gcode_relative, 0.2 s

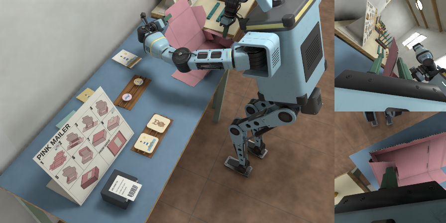R 365 -78 925, 1 14 -99, 0 99 14, 0. L 663 98 1026, 0 -100 -2, -81 -1 59, 40. Base. Camera -254 1346 2041, 38 -52 -77, -81 -59 0

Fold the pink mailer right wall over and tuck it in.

T2 G91 G1 X-0.5 Y-5.2 Z0.4
